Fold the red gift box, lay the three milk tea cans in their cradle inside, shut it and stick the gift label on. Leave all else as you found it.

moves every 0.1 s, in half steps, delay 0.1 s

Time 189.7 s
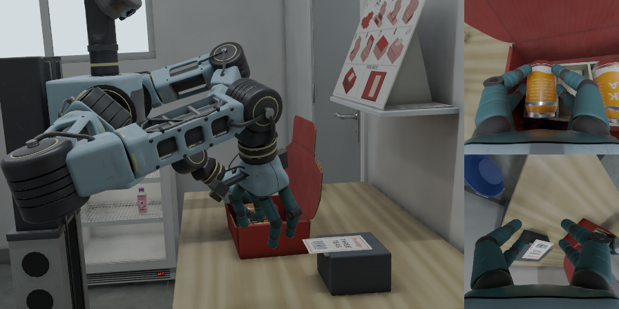C511 R509574464509594532442479578058t519463631i519537631m481537631r481463631e435541421 L513596566574563523510523403028t519522631i519478631m481470632r481531633e498511604

Lt500514500i500487500m500534486r500466486
Lt500518500i500482500m500529489r500471489
Lm500527489r500473489
L498500501m500525490r500475490
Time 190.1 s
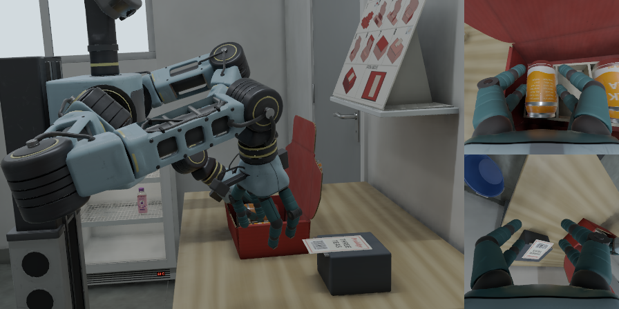C511 R509574464509594532442479578058t519463631i519537631m481537631r481463631e435541421 L513596566574563523510523403058t519538631i519463631m481469632r481531632e498511604

Lm500524491r500476491
Lm500522492r500478492
Lm500521493r500479493
Lm500519494r500481494
Lm500518495r500482495
Lm500516496r500484496
Lm500515497r500486497
Lm500513497r500487497
Lm500512498r500489498
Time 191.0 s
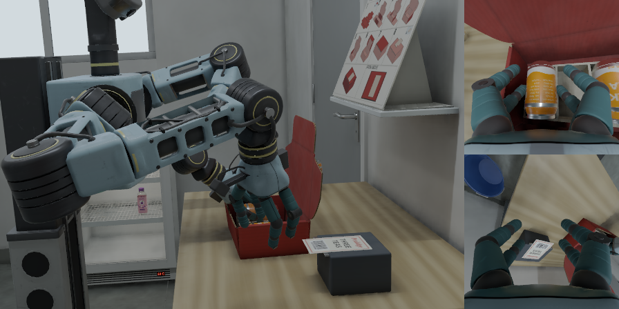C511 R509574464509594532442479578058t519463631i519537631m481537631r481463631e435541421 L513596566574563523510523403063t519540631i519460631m481468630r481532630e498511604

Lm500510498r500490498
Lm500509499r500492499
Lm500507499r500493499
Lm500506500r500495500
Lm500504500r500496500
Lm500503500r500498500
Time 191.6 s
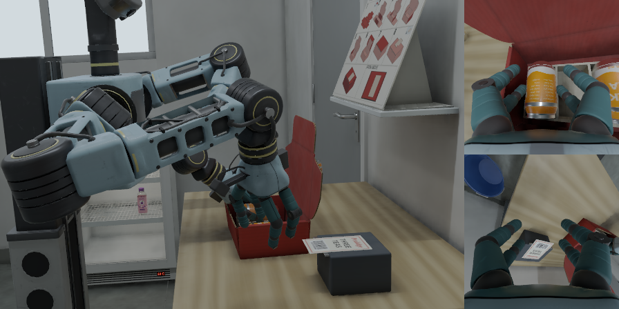C511 R509574464509594532442479578058t519463631i519537631m481537631r481463631e435541421 L513596566574563523510523403063t519540631i519460631m481469631r481531630e498511604

Lm500501500r500500501
Lm500492501r500508501
Lm500490501r500509501
Lm500491500r500508500
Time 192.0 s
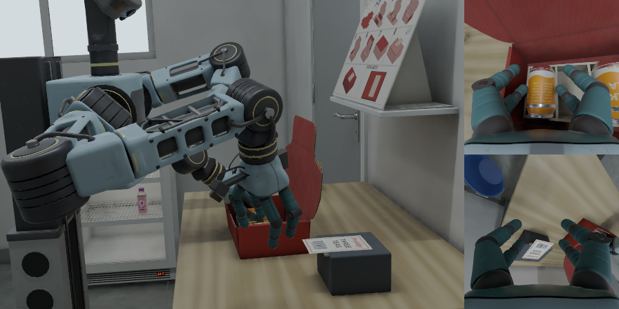C511 R509574464509594532442479578058t519463631i519537631m481537631r481463631e435541421 L513596566574563523510523403063t519540631i519460631m481465631r481535631e498511604

hold
hold
Lm500499500
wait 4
L498500505
hold
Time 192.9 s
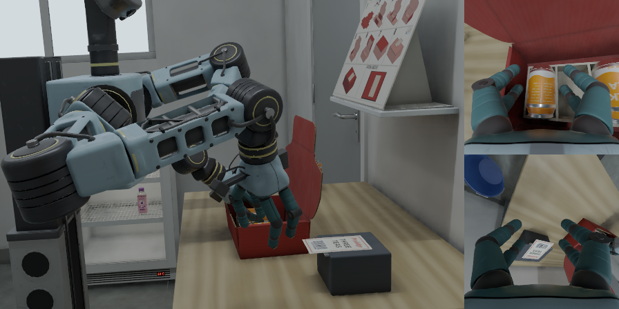C511 R509574464509594532442479578058t519463631i519537631m481537631r481463631e435541421 L513596566574563523510523403063t519540631i519460631m481460631r481540631e498511604

hold
hold
hold
L495484503t500496500i500505500m500506500r500494500
L490464502t500486498i500521497m500521497r500479497
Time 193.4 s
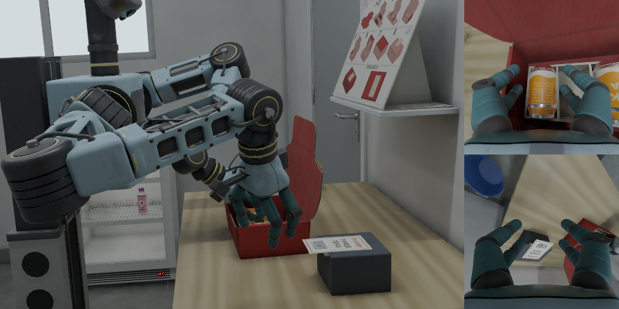C511 R509574464509594532442479578058t519463631i519537631m481537631r481463631e435541421 L513595567574563523510523403062t519539631i519461631m481461631r481539631e498511605

L485438501t500494499i500509499m500509499r500491499
L482418500t500503500i500497500m500496500r500504500
L483408497
L486410498
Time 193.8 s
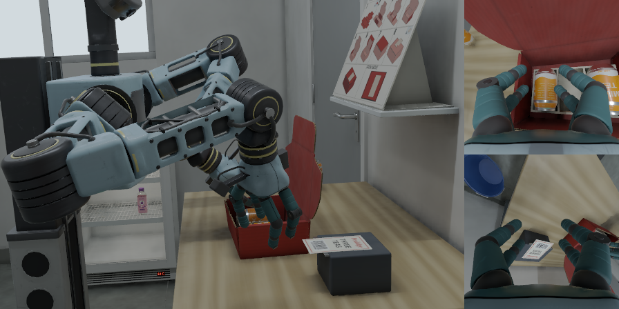C511 R509574464509594532442479578058t519463631i519537631m481537631r481463631e435541421 L510583566574563523510523403053t519536631i519466631m481466631r481534631e495504609

L489436501
L494464501
L496486502502500499500
hold
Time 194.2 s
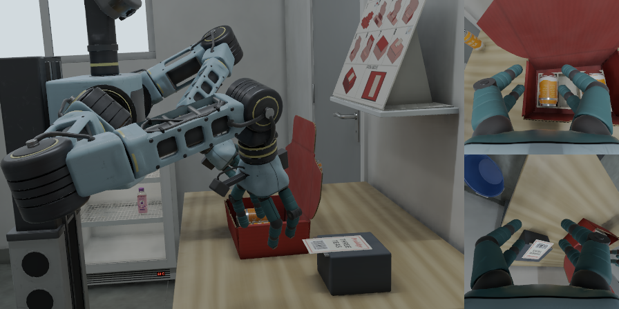C511 R509574464509594532442479578058t519463631i519537631m481537631r481463631e435541421 L509575566574563523510523403057t519537631i519464631m481463631r481537631e493500612

hold
hold
L523468520505510515500t500506500i500493500m500494500r500506500
L549436539512520530500
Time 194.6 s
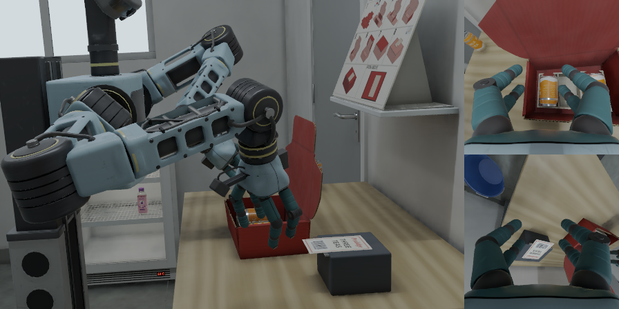C511 R509574464509594532442479578058t519463631i519537631m481537631r481463631e435541421 L509575566574563523510524403058t519538631i519463631m481463631r481537631e493500612

L571410566518534547500
R498498505 L579406587520546557500
L568430611522558565500i500499500
L556460633523568567500
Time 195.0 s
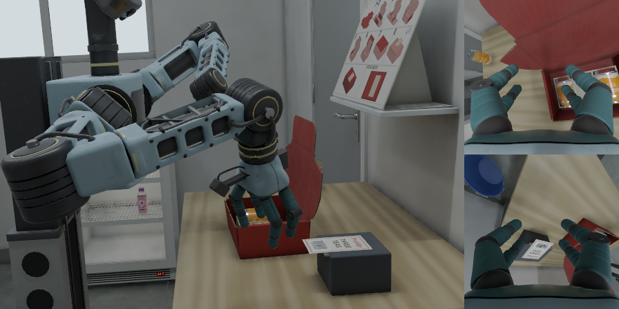C511 R509574465509594532442479578058t519463631i519537631m481537631r481463631e435541421 L522561579555582517478534409070t519543631i519457631m481458631r481542631e480496642

L540496649526576563500
L529520659527578558500
L521540661532580549500
L520554659536580543500e455550550
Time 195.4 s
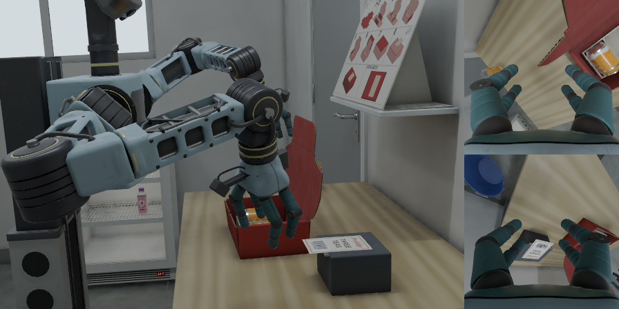C511 R509574465509594532442479578058t519463631i519537631m481537631r481463631e435541421 L527563604529595511431529434070t519543631i519457631m481457631r481542631e468507661

L525566650543582535500e471538532
L534574641552582531500e490528516
L547584626560582524500e516520497
L560590613569582520500e537524485
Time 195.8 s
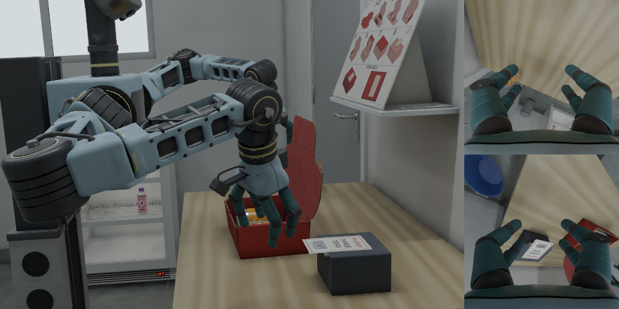C511 R509574465509594532442479578058t519463631i519537631m481537631r481463631e435541421 L533575628519595525405525480070t519543631i519457631m481457631r481542631e464513665

L574598595576578519500e561530469
L582600580578574516500e573542459
L577592565573564514500e573546454
L566576551563552512500
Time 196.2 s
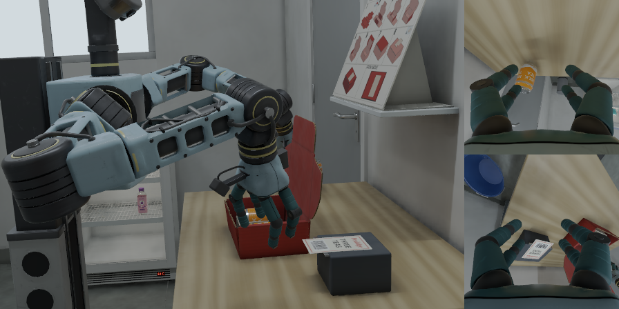C511 R509574465509594532442479579058t519463631i519537631m481537631r481463631e435541421 L546591644525581552405511529070t519543631i519457631m481457631r481543631e474519660

L541548531543534506500
L520524515525518501500
L506506504511508499500
hold
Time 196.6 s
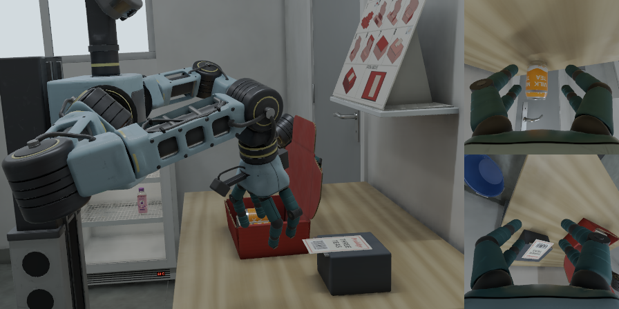C511 R509574465509594532442479578058t519463631i519537631m481537631r481463631e435541421 L551597649531572563410500543070t519543631i519457631m481457631r481543631e479522656

hold
L499500498
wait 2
L499500498
hold
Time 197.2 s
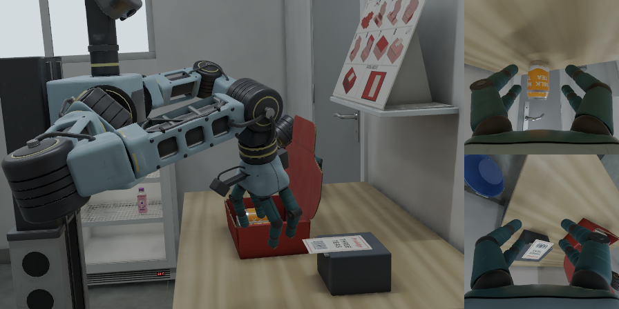C511 R509574465509594532442479578058t519463631i519537631m481537631r481463631e435541421 L551597648531571563410500544070t519543631i519457631m481457631r481543631e480522656

L499500498
hold
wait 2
L515512522
L531526543
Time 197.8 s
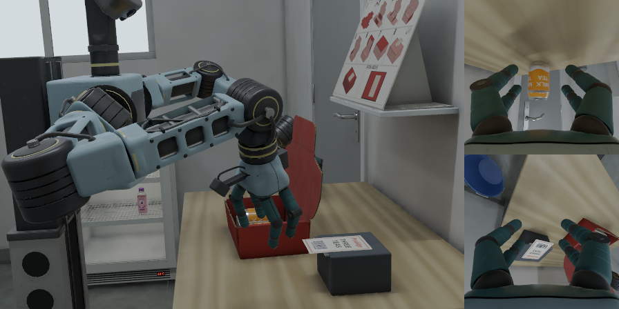C511 R509574465509594532442479578058t519463631i519537631m481537631r481463631e435541421 L552597648531571563410500544070t519543631i519457631m481457631r481543631e480522655

L540534556
L535534554
L523524544
L515514531
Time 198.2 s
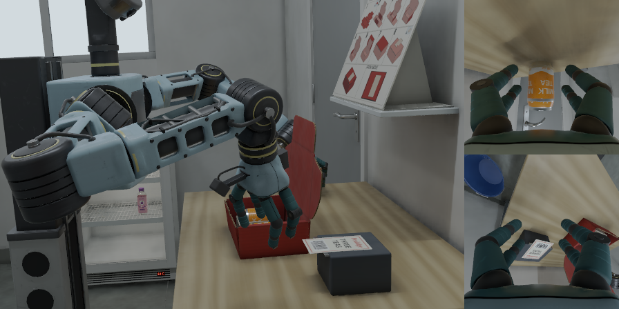C511 R509574465509594532442479578058t519463631i519537631m481537631r481463631e435541421 L558602656531571563410500544070t519543631i519457631m481457631r481543631e482525654

L506506517
L502502508
hold
hold
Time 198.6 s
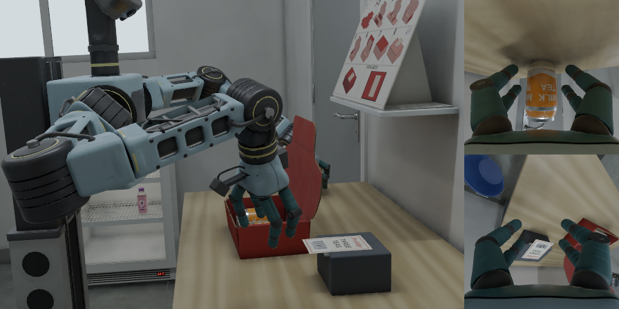C511 R509574465509594532442479578058t519463631i519537631m481537631r481463631e435541421 L559604659531571563410500544070t519543631i519457631m481457631r481543631e482526654

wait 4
L499498503
hold
hold
hold
L499496498t500493500i500506500m500507500r500494500
Lt500487500i500512500m500513500r500488500
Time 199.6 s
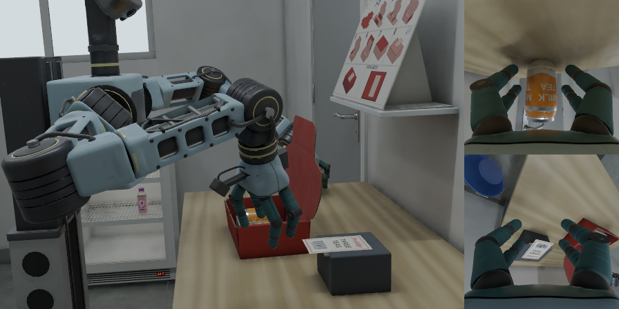C511 R509574465509594532442479578058t519463631i519537631m481537631r481463631e435541421 L559604660531571563410500544070t519543631i519457631m481457631r481542631e481526655

L500496496t500487500i500512500r500488500
Lt500488500i500512500m500512500r500488500
Lt500490500i500512500r500499500
Lt500495499i500510498m500512498r500488498
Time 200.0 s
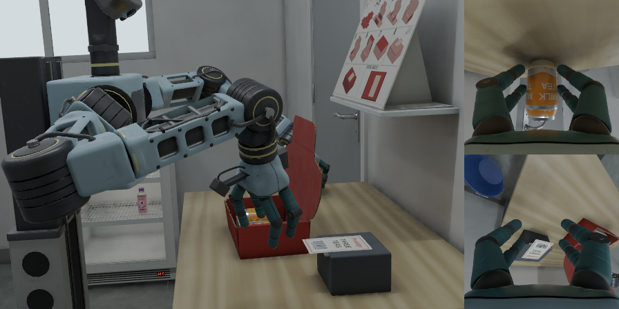C511 R509574465509594532442479578058t519463631i519537631m481537631r481463631e435541421 L559603659531571563410500544040t519527631i519471631m481468631r481533631e482526654

L498496501t500486495i500525491m500530490r500469490
L498496501t500476489i500537480m500545478r500453478
Lt500476488i500535478m500549473r500449473
Lt499486493i500521487m500549471r500448471
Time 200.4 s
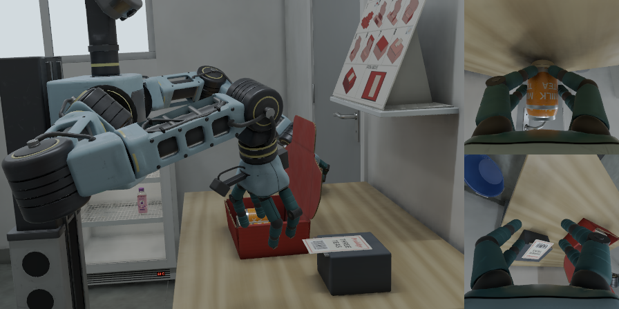C511 R509574465509594532442479578058t519463631i519537631m481537631r481463631e435541421 L559603659531571563410500544000t519509624i519497622m481470631r481532631e482526654

Lt499494497i500510495m500544477r500453477
Lt499497499i500506498m500541481r500457481
Lt500498500i500504499m500538484r500460484
Lt500503502i500498502m500530489r500468489
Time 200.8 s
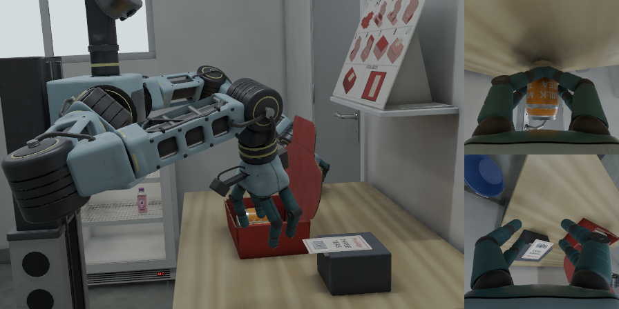C511 R509574465509594532442479578058t519463631i519537631m481537631r481463631e435541421 L559603659531571563410500544000t519509625i519498622m481470631r481532631e482526654

L498494501t500507503i500492504m500524493r500474493
L496484502i500492503m500523493r500475493
L486464485486490502500m500522494r500476494
L465442450462470509500t500497498i500503498m500531489r500468489
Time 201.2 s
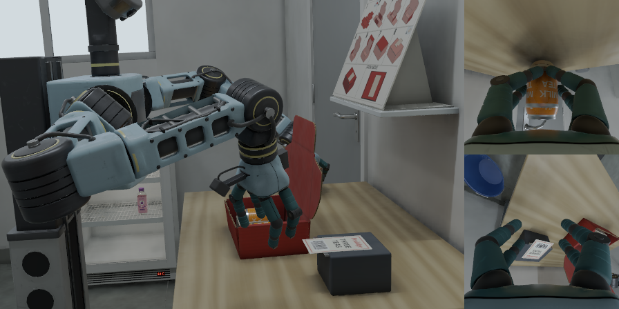C511 R509574465509594532442479578058t519463631i519537631m481537631r481463631e435541421 L559602659531571563410501544007t519515627i519492625m481470631r481532631e481525655

L498500501502500499500t500489495i500514492m500540482r500459483
hold
Lt500495498i500510495
Li500506498
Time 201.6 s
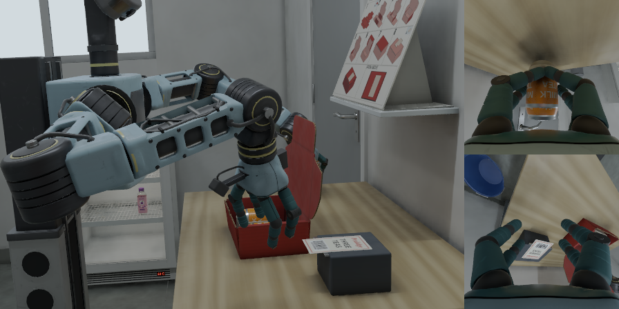C511 R509574465509594532442479578058t519463631i519537631m481537631r481463631e435541421 L559601658529573562409501541000t519509625i519498622m481470631r481532631e481525655

hold
L495496498m500539483
R495498498500502500500 L482476475483490506500t500497499i500505497m500538483r500460483
R492498497499502503500 L464452444460474514500t500498499i500503498m500536485r500462485
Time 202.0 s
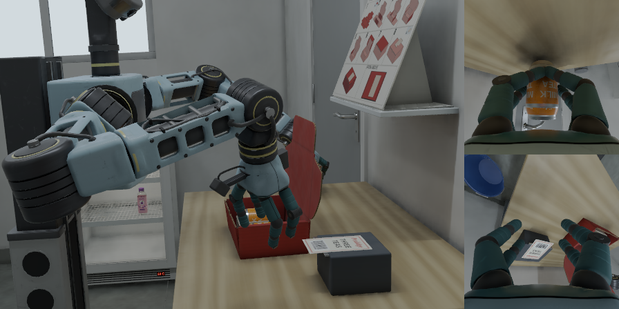C511 R509574465509594532442479579058t519463631i519537631m481537631r481463631e434541421 L559601659530572562409501542000t519510625i519498623m481470631r481532631e481525655

R492498497499502503500 L447430417443456520500t500499500i500501499m500534487r500464487
L434418403436442524500t500500501i500499500m500533488r500466488
L430414398438434527500
R496498500 L429412397441428530500m500532488
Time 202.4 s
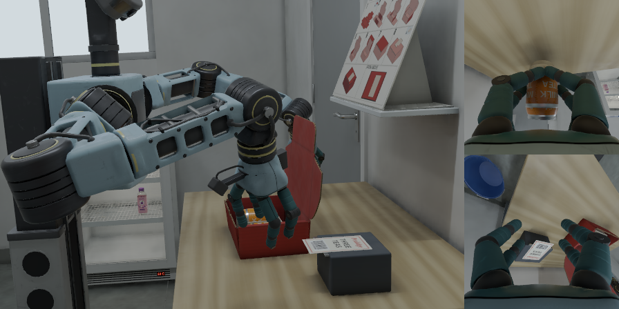C511 R508574464508595531443479579058t519463631i519537631m481537631r481463631e434542421 L552592647512588546403502523000t519511626i519497623m481470631r481532631e479521656

L428406404448422529500t500501500i500499500m500530489r500468489
L421400413453418527500t500502500i500498501m500529490r500470490
L416396429461414521500t500503500i500497501m500527491r500471491e470478521
L411394443470410512500t500501500i500499501m500529490r500469490e452476534
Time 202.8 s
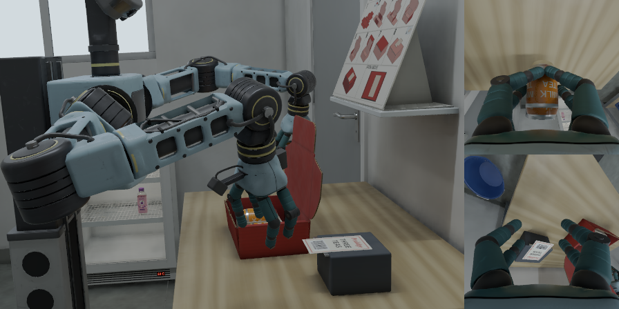C511 R508574464508595531443478579058t519463631i519537631m481537631r481463631e434542421 L538576629483598511404486476001t519512626i519495624m481470631r481532631e476517658

L415414434479408499500t500496498i500506497m500535486r500463486e443478538
L423442413487408486500t500492496i500511494m500540482r500459482
L519522517505524502500t500493497
Lt500495498i500506496
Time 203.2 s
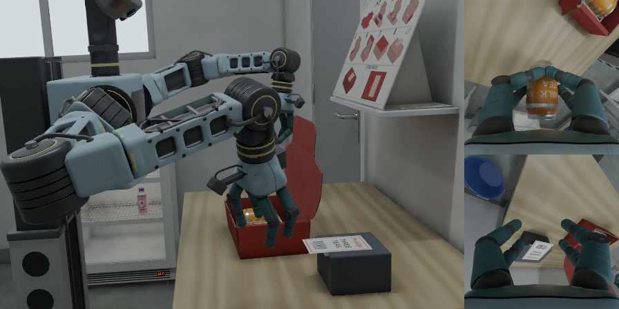C511 R508574464508595531443479579058t519463631i519537631m481537631r481463631e434542421 L525563617486599492426484435000t519510625i519498622m481470631r481532631e469514663

Li500506497
hold
L498500505500506500500
Lt500497499i500504498m500538484r500461484
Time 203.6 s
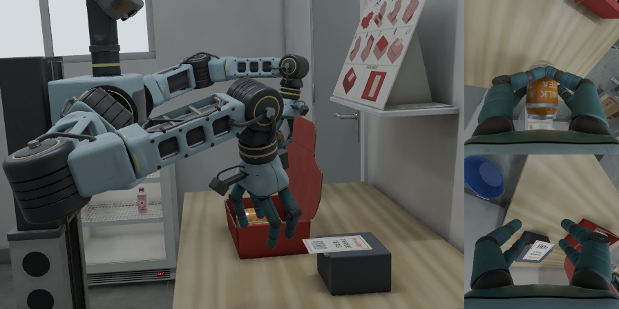C511 R509574464508595531443478579058t519463631i519537631m481537631r481463631e434542421 L532569625479598500412481457000t519510625i519498622m481470631r481532631e474516660

L471480472497472493500t500498499i500503498m500536485r500462485
L438458425491428486500t500499500i500502499m500535486r500464486
R499498503 L420458387488404475500t500499500i500501500m500534487r500465487
L427480364490406465500
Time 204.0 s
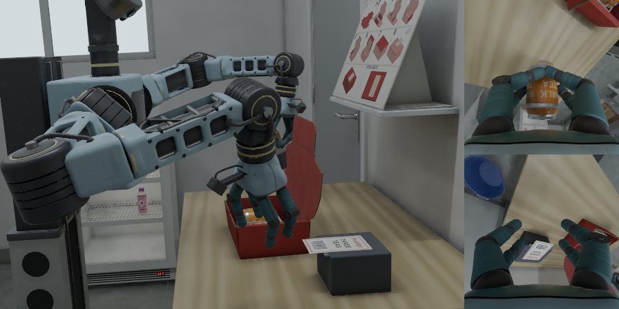C511 R508574464508595531443478579058t519463631i519537631m481537631r481463631e434542421 L527565618485599494422485439000t519510625i519498623m481470631r481532631e468515663

L443510357495420456500t500499500i500501500m500533488r500466488e491482500
L459532353497430451500t499500500i500500499m500532488e521474479
L468542354496436444500t500501500i500499500m500531489r500468489e546468458
L468544354491440440500i500498501m500530490r500469490e570460429
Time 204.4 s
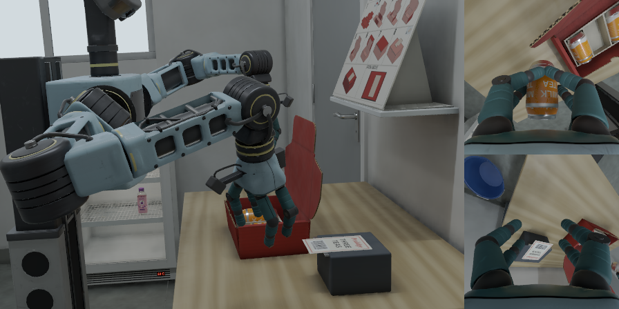C511 R508574465508595531443479579058t519463631i519537631m481537631r481463631e434541421 L519567594515599493457500410000t518511626i519497623m481470631r481532631e470511661

L464544355489444434500i500499500m500530489r500468489
L463546356484448430500t500497499i500503498m500535486r500464487
L465544366482456433500t500495498i500507496m500537484r500461484
L472536380481464441500m500538484
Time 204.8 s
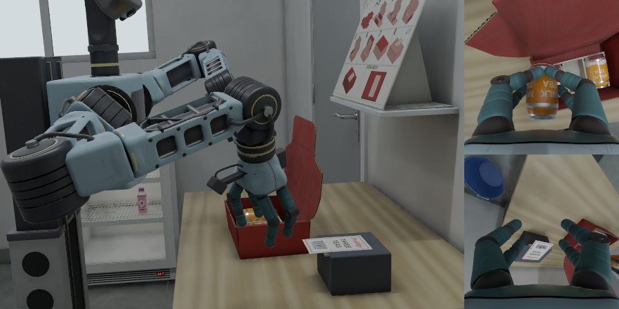C511 R508574465508595531443479579058t519463631i519537631m481537631r481463631e434541421 L515575571552586501490507401000t519510625i519497623m481470631r481532631e487505639

L480524412483476455500t500497499i500504498m500537485r500462485
L487512449t500499499i500502499m500535486r500464486
Lt499500500i500501500m500533487r500465487
Lt500501500i500499500m500532488r500467488
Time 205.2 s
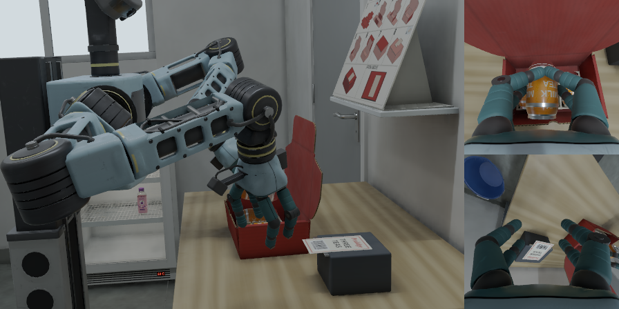C511 R508574464508595531443478579058t519463631i519537631m481537631r481463631e434541421 L513579557570571503505500400000t519510625i519498623m481470631r481532631e495507621

Li500500501r500466488
Lt500499500i500502499m500534487r500465487
L498506496499498494500t500496498i500506497m500537484r500461484
L503534488502496472500m500538484
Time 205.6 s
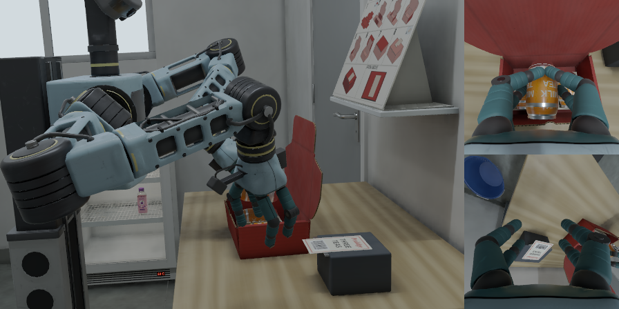C511 R508574464508595531443479579058t519463631i519537631m481537631r481463631e434541421 L513579557571571503505499400000t518511626i519497623m481470631r481532631e495507620

L507560477502494453500t500497499i500504498m500537485r500462485e521542377
L502572477502496448500i500502499m500536486r500463486e515544355
L497566484502498457500t500498500m500535486e503538370
L490548494501500473500t500499500i500501500m500534487r500464487e496528413
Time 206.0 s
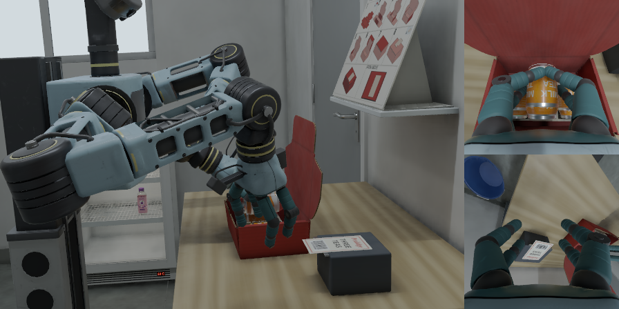C511 R508574464508595531443479579058t519463631i519537631m481537631r481463631e434541421 L515588554585553506508500400000t518510625i519498623m481470631r481532631e498514600

L488532499i500500499m500533488r500466488e497522451
L487518502t500501500i500499501m500531489r500468489
L486510502498500501500t500502500i500498501m500529490r500469490
L480504500499500503500i500497501r500470490
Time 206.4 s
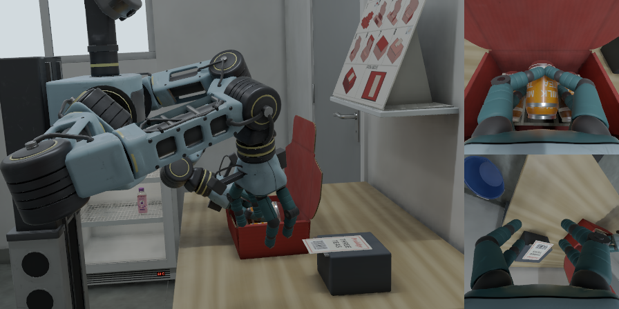C511 R508574464508595531443479579058t519463631i519537631m481537631r481463631e434541421 L513593553589545506508499400000t518511626i519497623m481470631r481532631e498517593

L482502500499500507500t500499500i500500499m500531489r500467489
L489502501499500516500t500496499i500506497m500536486r500463486
L501504502499500525500t500494498i500508496m500538484r500461484
L506504504499500529500t500496498i500506497
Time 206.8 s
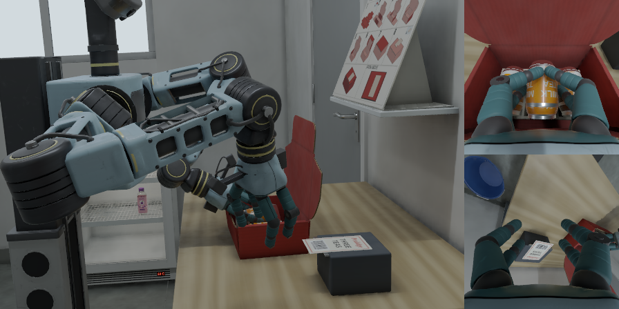C511 R508574464508595531443478579058t519463631i519537631m481537631r481463631e434541421 L511594553587549506508499400000t518511626i519496623m481470631r481532631e498517594

L508504503499502529500t500498499i500502499m500536486r500463486
L508504503498502523500t500499500i500499500m500533487r500466488
L507504501498500514500t500501500i500499501m500532488r500467489
Lr500468489
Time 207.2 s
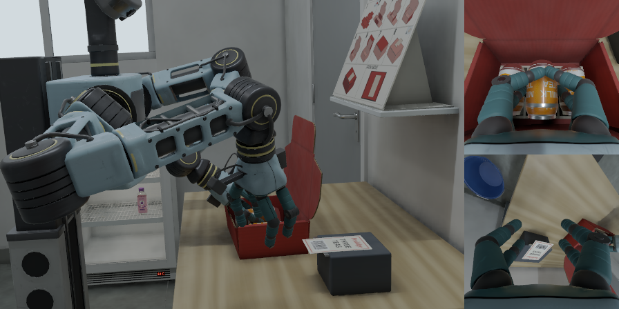C511 R508574465508595531443478579058t519463631i519537631m481537631r481463631e434541421 L513595554578563505507499400000t519510626i519497623m481470631r481531631e499514603

Li500499500m500531489
Lt500498499i500501499m500533487r500466487
Lt500496499i500504498m500536485r500463486
Lt500496498i500505497m500538484r500462484
Li500505497
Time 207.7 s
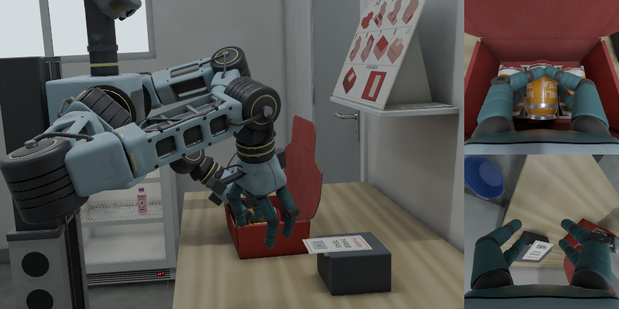C511 R508574464508595531443479579058t519463631i519537631m481537631r481463631e434541421 L513595554576564505508499400000t519510625i519498622m481470631r481531631e499514604

L501500502t500499500i500501500m500534487r500466488
L501498502t500512504i500486506m500517496r500483496
Lt500524506i500469509m500498500r500501500
Lt500525505i500466508m500492500r500507500
L501498502i500471504m500491500r500508500
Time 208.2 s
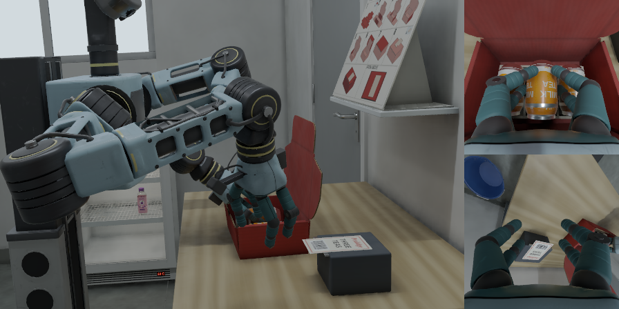C511 R508574464508595531443478579058t519463631i519537631m481537631r481463631e434541421 L513595553576564505508499400040t519531631i519475630m481469631r481531630e499514604

Li500486500m500490500r500510500
Li500495500m500489501r500511501
Lm500488500r500512501
Lm500487500r500514501
Li500501500m500485500r500515501
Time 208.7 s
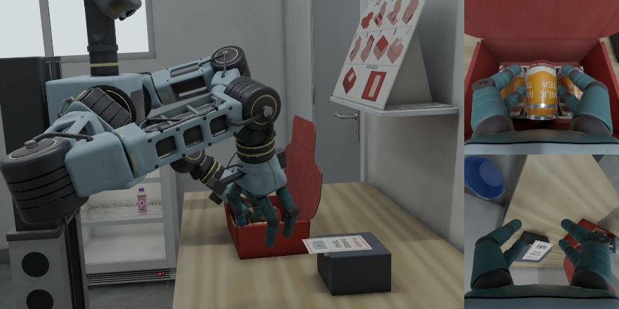C511 R508574464508595531443479579058t519463631i519537631m481537631r481463631e434541421 L513595553576564505508499400060t519538631i519461631m481468630r481531630e498513604

Lm500484500r500516501
Lm500483500r500518500
Lm500481500r500519500
Lm500480500r500520500
Lm500479500r500522500
Lm500477500r500523500
Lm500476499r500524499
L501502502m500475499r500526499
Lm500474498r500527498
L501502502m500473498r500528498
L501500502m500471498r500530498
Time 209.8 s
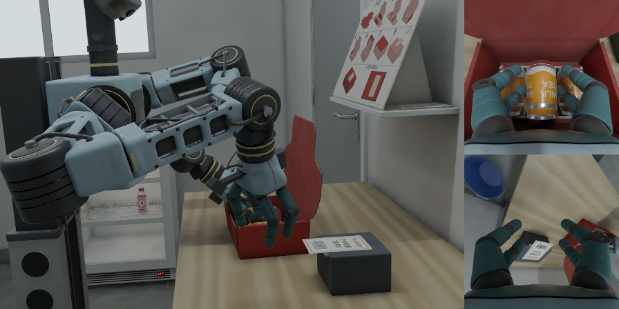C511 R508574464508595531443479579058t519463631i519537631m481537631r481463631e434541421 L513594553576564505507499400059t519538631i519462631m481468631r481532631e498513604

Lm500470498r500531497
L499498503m500469497r500532497
Lm500468497r500533496
L501500502m500468496r500534496
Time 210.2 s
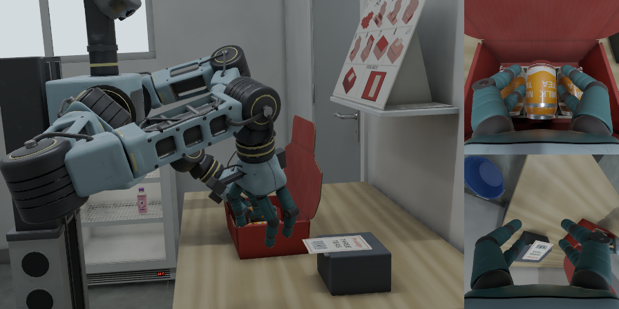C511 R508574464508595531443479579058t519463631i519537631m481537631r481463631e434541421 L513594553576564505508499400059t519538631i519462631m481467631r481532631e498513605

L501500502m500467496r500535495
L501500502m500466495r500536495
L502500504m500466495r500537494
Lm500465494r500538494
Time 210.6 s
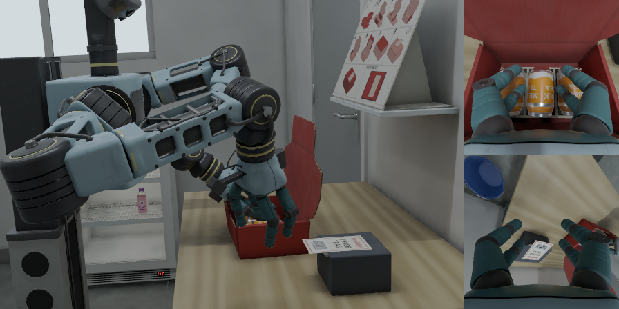C511 R508574464508595531443479579058t519463631i519537631m481537631r481463631e434541421 L513593553577564505508499400059t519538631i519462631m481466631r481533631e498512605

Lr500538494
Lm500465494r500538493
Lm500465494r500539493
Lm500464494
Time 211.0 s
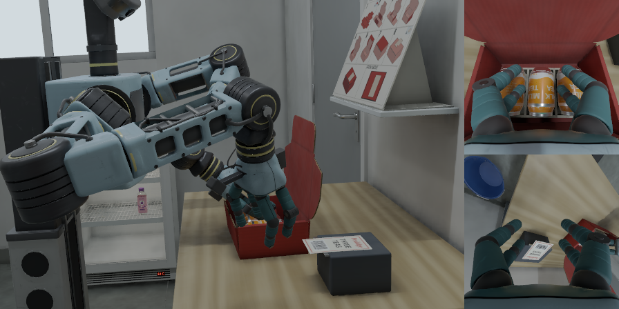C511 R508574464508595531443479579058t519463631i519537631m481537631r481463631e434541421 L513592553576564505508498400059t519538631i519462631m481465631r481535631e498512605

R503498507500498500500t500507500i500493500m500493500r500507500 L499504503t500499500i500502500m500486500r500516500
R517490527500484496500t500504500i500494500m500494500r500506500 L496492502t500495499i500508499m500504499r500497500
R533478551500470491500t500516497i500476495m500476495r500524495 L493472503t500489498i500516498m500515498r500486498
R541468573500456487500t500505500i500495500m500495500r500505500 L488440503t500499500i500501500m500499500r500501500
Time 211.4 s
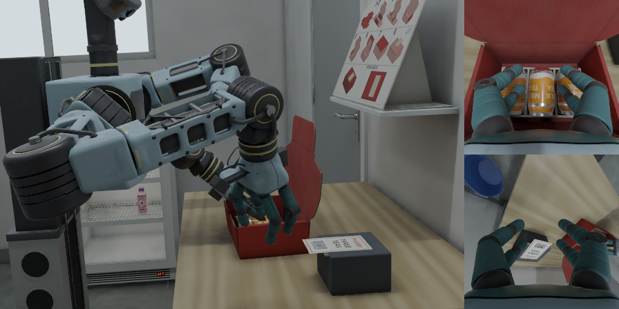C511 R511573468507595532437480575042t519470631i519528630m481528630r481472630e438538421 L513591553576564505508499400047t519532630i519469630m481468631r481532631e498511606

R546462587499450483500t500504501i500498501m500497501r500503501 L482416504t500503501i500495501m500496501
R552462595500446482500t500509498i500487497m500487497r500513497 L481406502t500505501m500493501r500507501
R558462599500444482500t500521493i500470488m500471488r500530488 L481404507496494502500
R560462598502444481500t500498501i500504501m500504501r500496501e596426534 L479410521484472512500
